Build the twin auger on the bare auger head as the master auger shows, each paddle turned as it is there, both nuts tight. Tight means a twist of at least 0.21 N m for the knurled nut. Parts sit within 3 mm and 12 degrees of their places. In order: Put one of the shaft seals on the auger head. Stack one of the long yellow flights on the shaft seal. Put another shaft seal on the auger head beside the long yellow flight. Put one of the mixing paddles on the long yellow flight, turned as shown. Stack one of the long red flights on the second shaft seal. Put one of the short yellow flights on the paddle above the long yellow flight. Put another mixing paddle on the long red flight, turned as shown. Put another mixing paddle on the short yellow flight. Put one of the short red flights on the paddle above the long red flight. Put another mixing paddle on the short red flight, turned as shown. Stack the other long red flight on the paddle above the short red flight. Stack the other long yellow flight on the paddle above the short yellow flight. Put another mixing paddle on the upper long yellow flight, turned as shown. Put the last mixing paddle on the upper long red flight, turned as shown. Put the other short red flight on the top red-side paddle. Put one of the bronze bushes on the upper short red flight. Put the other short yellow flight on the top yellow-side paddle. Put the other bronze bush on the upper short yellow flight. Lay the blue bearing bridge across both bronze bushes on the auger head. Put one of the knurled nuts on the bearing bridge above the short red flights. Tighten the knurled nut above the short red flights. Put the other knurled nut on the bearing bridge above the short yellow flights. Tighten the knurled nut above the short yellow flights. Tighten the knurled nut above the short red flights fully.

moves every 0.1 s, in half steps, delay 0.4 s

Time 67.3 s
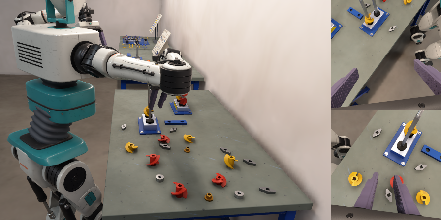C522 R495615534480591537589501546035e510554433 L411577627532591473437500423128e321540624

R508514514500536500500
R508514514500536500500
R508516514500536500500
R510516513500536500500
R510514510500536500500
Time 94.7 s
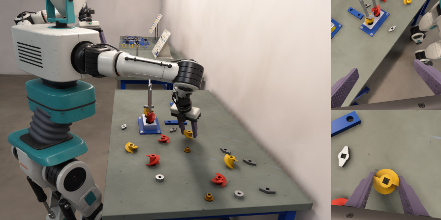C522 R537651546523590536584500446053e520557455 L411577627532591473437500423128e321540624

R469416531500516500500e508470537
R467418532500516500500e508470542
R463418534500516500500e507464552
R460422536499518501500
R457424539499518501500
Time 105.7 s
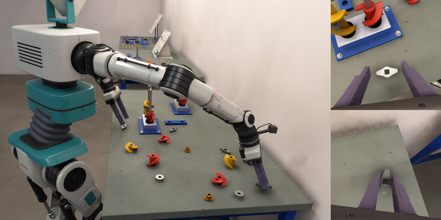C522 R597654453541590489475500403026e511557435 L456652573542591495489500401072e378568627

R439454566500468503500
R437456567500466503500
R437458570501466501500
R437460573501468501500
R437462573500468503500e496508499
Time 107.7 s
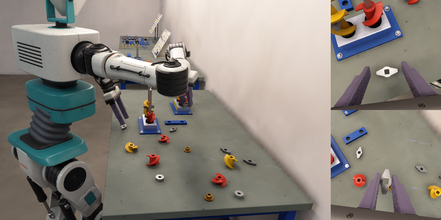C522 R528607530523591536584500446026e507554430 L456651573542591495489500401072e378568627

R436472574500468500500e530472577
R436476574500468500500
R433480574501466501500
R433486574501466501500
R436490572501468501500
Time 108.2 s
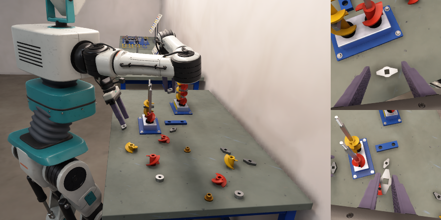C522 R510599551511591541597499476026e518549448 L456652573541591495489500401072e378568627

R446498556501476501500
R461504541503482500500
R481502521
hold
R500500500500500500500
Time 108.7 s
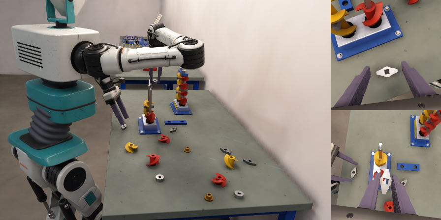C522 R491595571497591541600500507026e523544473 L456651573542591495489500401072e378568627

hold
L500504500
R500504500 L500518500
R500510500 L500532500
R500516500500498500500 L499538501
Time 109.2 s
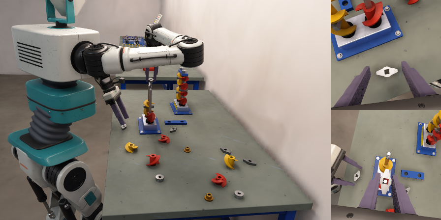C522 R488595575495591542599500513026e523544479 L456651573542591495489500401072e378568627

R500518500 L499534501500500497471
R500526500e500502497 L499522499
R500536500
R500536500
R501540499
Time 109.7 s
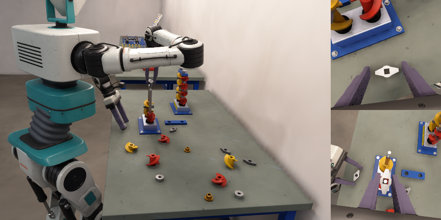C522 R488598575495591542599500513026e524545479 L456658573542591495489500401072e377572626

R500556500 L500502500501498501500
R500572500
R500580500
R500582500
R500580500
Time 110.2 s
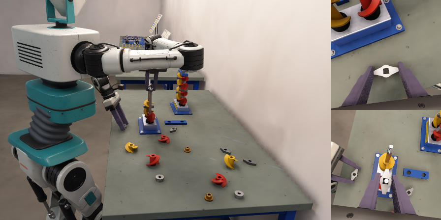C522 R488609575495591542599500513026e524548479 L456660573543590495489500401055e376574626

R500576500e499528507
R500554500e499516507
R500526500500502500513
R500510500
hold
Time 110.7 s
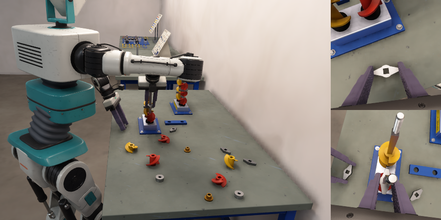C522 R488631575494591542599500514026e524558480 L456660573542591496489500401055e377574626

hold
hold
hold
hold
hold
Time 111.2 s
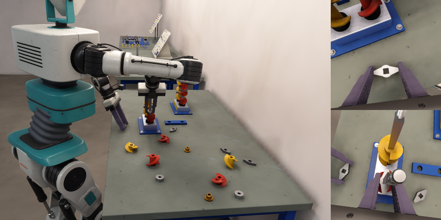C522 R488637575495591542599500513029e524560481 L456660573542591496489500401055e377574626

R503494475500498500500 L501476501500498500500
R509490446500498500534 L506446503500496500500e506460509
R520492424500494500500 L514420506500494500500
R532496413500490500500 L520406509500494500500
R543498410500490500500 L523402514500492500500
R547500411499488501500 L525402517500492500500
R549502413499488501500 L527402516500492500500
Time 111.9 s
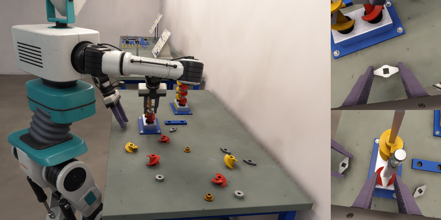C522 R488636571495591542599500514039e524559474 L456656573542591496491500400055e377570627

R552504416500490500500e476494447 L530404516500490500500e513436496
R553504417500488500500e454490422 L531404517500490500500
R556502417500488500500e448498425 L534406520500492500500
R556506414499488499500e455496437 L539410523500492500500
R556506417500488500500e458494452 L548416529500492500500e509474494
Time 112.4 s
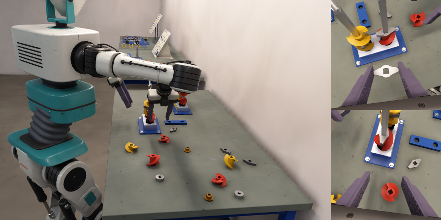C522 R500635545490590541597500524073e516557444 L462628577543590499498500400055e379555628

R557508418499488501500 L561430536500492500500e531476480
R557506418499488499500 L568448537500490500500e538474476
R559504420499488499500 L562472534501492499500
R557508418499488499500 L546496527503496497500
R557508418499488499500 L525506517
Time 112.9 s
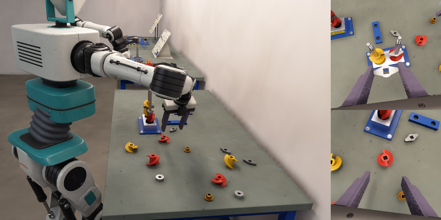C522 R516636521486590540594500534073e503555425 L473602583542591502507499400055e383541625

R557508418500490500500
R557510418500490500500 L500500500500498500500
R557512418499488499500e507506507
R557512418497488500500e511508511 L500500500500500500500
R557514418499488499500
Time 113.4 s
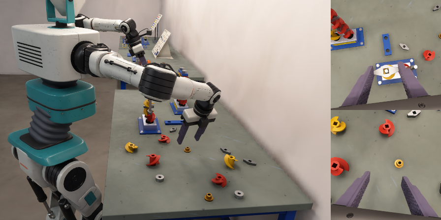C522 R532638499481591538590500544073e497554419 L487596591542591505512500401055e391538621

R557520421499488499500
R553524425499490499500
R540530444499492499500
R524532468499494499500
R511522486
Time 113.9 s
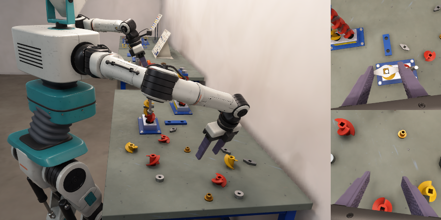C522 R548641476477590536584500554073e499555421 L487596591542591505513500401055e391539621

hold
hold
hold
R499518499 L500504500
R499536499 L500510500
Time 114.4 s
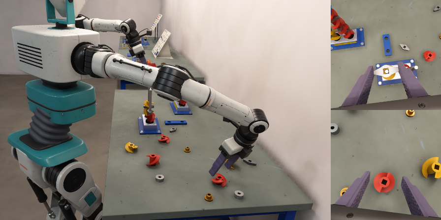C522 R557648463475590535580500559073e506557429 L487596591542591505513500401055e391539621

R497548500 L500516500
R500550500 L500520500
R500534500 L500528500
R500514500500502500471 L500536500
L500536500
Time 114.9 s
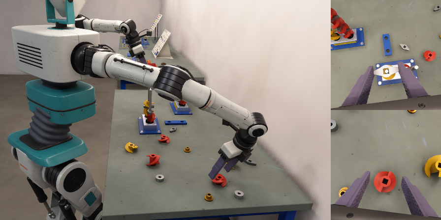C522 R557652463475591534580500559073e507557430 L487597591542591505513500401055e391539621

L497538500
L499556501
L500574500
L500580500
L500574500e507532499
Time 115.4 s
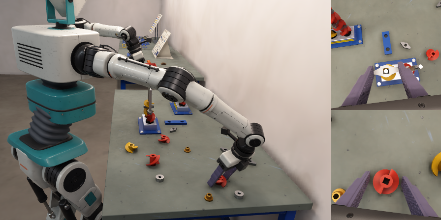C522 R557660463475591534581500559073e510559434 L487605591542591505513500401055e391544622

R500500500 L500552500e504520499
L500528500500500500512
L500512500
hold
hold
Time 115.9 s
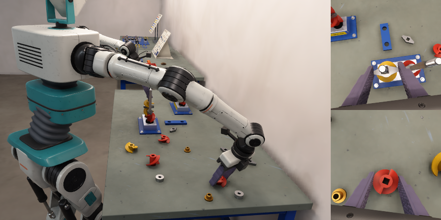C522 R557660463475591534581500559054e510558434 L487622591542591505512500401055e392553622

hold
hold
R494476508 L475494497
R487452521500502500500 L449490497500502500500
R474440542 L426490505500506500500
R461438561500504500500e459492456 L415492516500512500500
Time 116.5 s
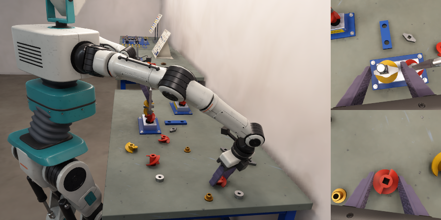C522 R557660463475591534581500559054e510558434 L487628591542591505513500401067e392555622

R456440572500506500500e462498462 L415494533500514500500
R453444575501504501500e472500474 L418498545500514500500
R451448576501504501500e483500483 L425500555500514503500
R451450579501506501500e490500490 L429504562500514503500
R451452579e496500496 L432506565500514500500
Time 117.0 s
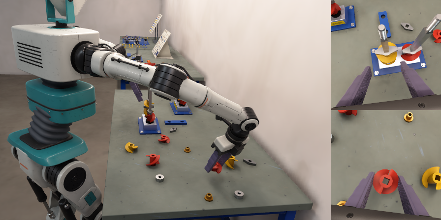C522 R551648471477591534582500557054e503555425 L472626592543590503508500400067e379553628

R451452579501504501500e504500501 L432510565500514500500
R451452579501506501500e507500507 L434518565500512503500
R451454579 L439526560500512503500
R451454579501504501500 L459532541500510500500
R451454579500506503500 L479536521500506500500
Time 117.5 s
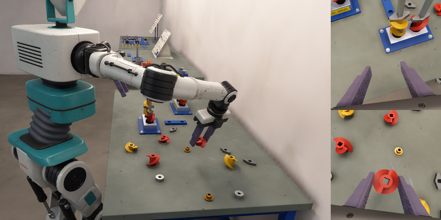C522 R538633493478591535585499553054e498555420 L451626608543590498494500400067e351553633

R451454579501506501500 L493524510
R451456579501504501500
R451456579501504501500
R450456580501504501500
R450456580500506500500
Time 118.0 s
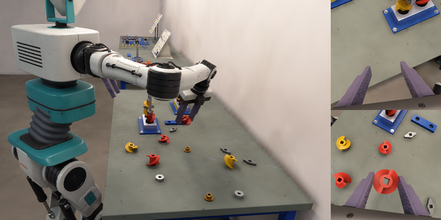C522 R524620515480591536587500549054e502555424 L437633620542590493484500401067e336556631

R450458580500506500500
R450458580501504501500
R451460582501504501500e533476577
R451462582503506500500
R448464582501506499500
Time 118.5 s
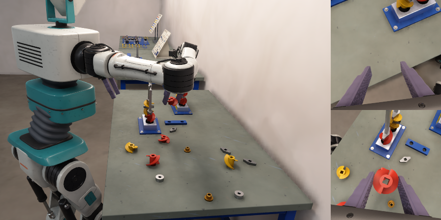C522 R511608537482591537590500544054e513553438 L437634621542591493484500401067e336556631

R447468583500504500500
R451476582501504501500
R461494563503504500500
R474510542
R487510521 L499500499
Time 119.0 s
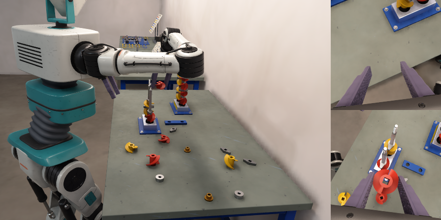C522 R496597560484591538592500540054e522547461 L437634621542591493484500401067e336556631

hold
hold
hold
R503506500
R503510500
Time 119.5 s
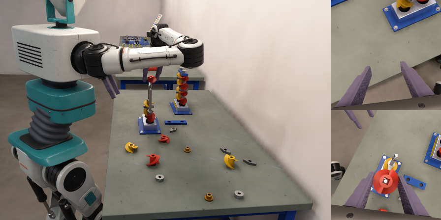C522 R487595575484591539593500538054e523544479 L437634621542591493484500401067e336556631

R503514500500502500500
R501518499
R499528499
R500536500
R500538500e500506500
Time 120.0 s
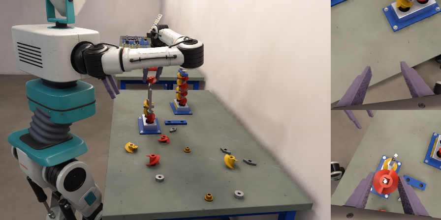C522 R487596575484591539593500538054e524545478 L437634621542591493484500401067e336556631

R500538500
R500550500
R500566500
R500572500
R501574499500500500500
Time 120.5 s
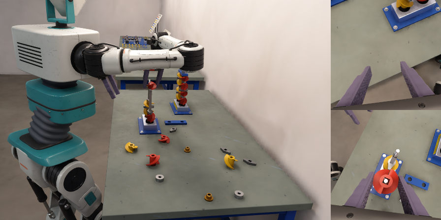C522 R487605575485591539593500537054e524547478 L437634621542591493484500401067e336556631

R500572500
R500568500
R500548500
R500526500500500500514
R500510500
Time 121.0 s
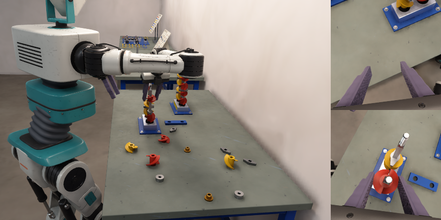C522 R487623575484591539593500537054e524554478 L437634621542591493484500401067e336556631

hold
hold
hold
hold
hold
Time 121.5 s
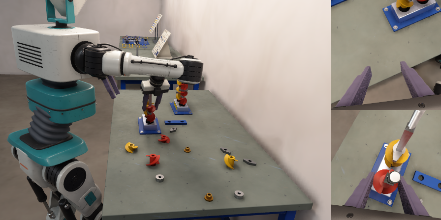C522 R487634575484591539593500537054e524559479 L437634621542591493484500401067e336556631

hold
R510496476
R523492452e498488449
R540494438496496499500e496484436
R559498434490494496476
R571504436487492496500
R577508441489492494500
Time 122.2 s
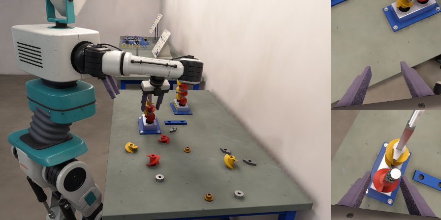C522 R488634573484591539593500537068e524559477 L437634621542591493484500401067e336556631

R582512447489494494500
R585514450489494494500
R587514454489492494500
R585514455489494494500
R587514457489494494500
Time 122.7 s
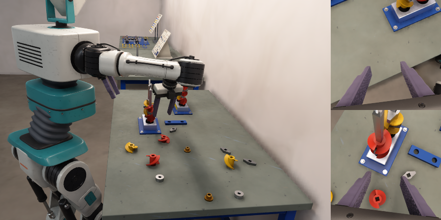C522 R505633555486594531591500542065e522556461 L437634621542591493484500401067e336556631

R588514458489492494500e503494506
R588516458489492491500
R589516460489494491500
R587518460489494494500
R588518461490494493500
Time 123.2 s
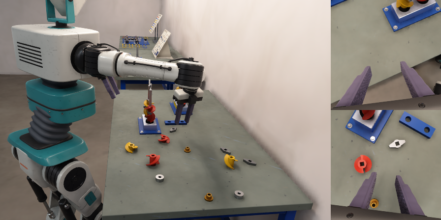C522 R529637542488597521588500548044e521557457 L437634621542591493484500401067e336556631

R588520461490494490500
R588524461489492491500
R587528463489492491500
R582532464492494491500
R558536474493496493500
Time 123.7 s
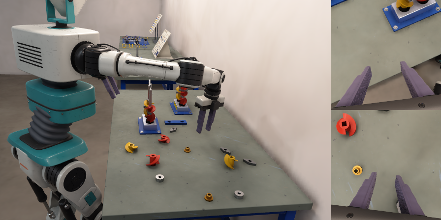C522 R554642531493599510584501554044e522557461 L437634621542591493484500401067e336556631

R531536486494498494500
R514522494
hold
hold
hold
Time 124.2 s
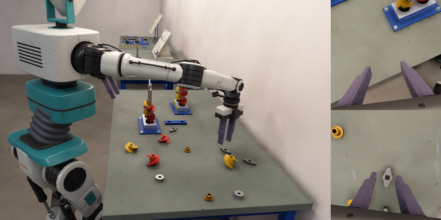C522 R574649522498600502581501559044e523562471 L437634621542591493484500401067e336556631

R501518501500498500500
R500534500
R500538500
R500532500
R500520500
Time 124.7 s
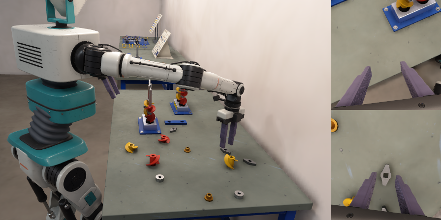C522 R577653520500600500580500559044e523563473 L437634621542591493484500401067e336556631

hold
R500502500501500499471
hold
hold
hold
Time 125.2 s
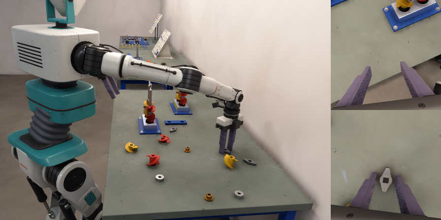C522 R577661520499600500580501560044e523567476 L437634621542591493484500401067e336556631

hold
hold
hold
hold
R493476504500496500500e503480492
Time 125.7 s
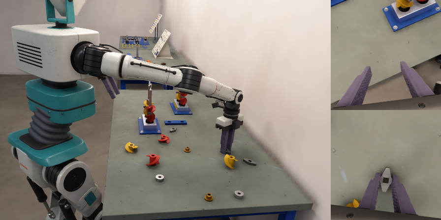C522 R577661520500600500580500560026e523567475 L437634621542591493484500401067e336556631

R484450510500490500500
R464434521500484500500
R446430531499478501500
R436430538499474501500
R433432540499474501500
R432436542500476503500
R430438543501476501500
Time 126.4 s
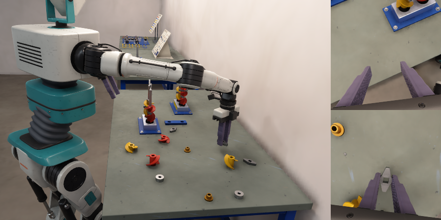C522 R571650524501600500574499568026e523561471 L437634621542591493484500401067e336556631

R429440542501476501500
R429440542499476501500
R429442545499476501500e503474525
R428444546500474503500
R428444543500474503500
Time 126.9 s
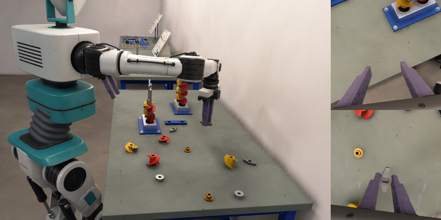C522 R552632535501600501555499583026e523554466 L437634621542591493484500401067e336556631

R426444542500476500500
R426446545500476500500
R425448546499476501500
R425450546499474501500
R422452546501474501500e494472551
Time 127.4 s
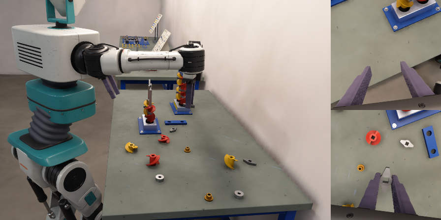C522 R532616547500600500534500594026e524548472 L437634621542591493484500401067e336557631

R420458547501476501500e491470554
R419462549501476501500
R418470550500476500500
R419480549500476500500
R433492540501480501500
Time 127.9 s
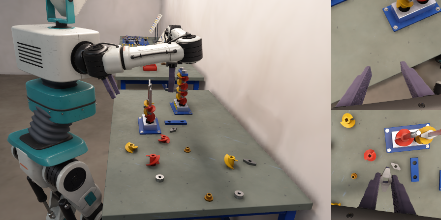C522 R510602560500600500510500599026e523541484 L437634621542591493484500401067e336556631

R455502528501486501500
R477504514
R493502504
hold
hold
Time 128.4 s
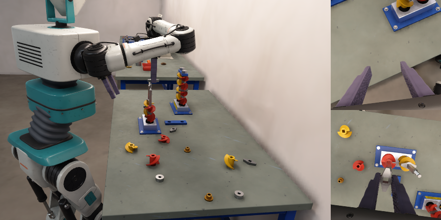C522 R490596572500600500489500599026e518536502 L437634621542591493484500401067e336556631

R500504500
R500508500
R500514500
R500518500
R500526500
